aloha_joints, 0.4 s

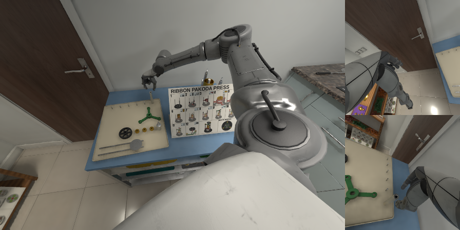R joints 79 65 -94 93 91 -29 7, 736 -288 147, 0 0 -100, 78 62 0, 22, tips 14 24 134, 16 78 136, 7 47 80, -11 43 71. L joints 62 69 -19 124 75 -106 57, 583 314 465, 0 0 -100, -100 0 0, 104, tips 9 10 133, 25 -112 135, 7 -113 135, -11 -113 131. Torso joints 748. Base. Head -35 50. Camera 119 -44 642, 52 -37 -77, -57 -82 0
[1.076, 1.209, -0.323, 2.172, 1.311, -1.858, 0.993, 1.00, 0.009, 0.010, 0.133, 0.025, -0.112, 0.135, 0.007, -0.113, 0.135, -0.011, -0.113, 0.131, 1.382, 1.139, -1.642, 1.624, 1.583, -0.509, 0.115, 0.22, 0.014, 0.024, 0.134, 0.016, 0.078, 0.136, 0.007, 0.047, 0.080, -0.011, 0.043, 0.071, 0.748, 0.000, 0.000, 0.000, -0.611, 0.879]

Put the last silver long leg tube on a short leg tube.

[1.076, 1.209, -0.323, 2.171, 1.311, -1.858, 0.993, 1.00, 0.009, 0.010, 0.133, 0.025, -0.112, 0.135, 0.007, -0.113, 0.135, -0.011, -0.113, 0.131, 1.334, 1.110, -1.649, 1.601, 1.533, -0.468, 0.134, 0.21, 0.015, 0.024, 0.135, 0.016, 0.077, 0.136, 0.007, 0.047, 0.079, -0.011, 0.043, 0.071, 0.748, 0.000, 0.000, 0.000, -0.609, 0.879]
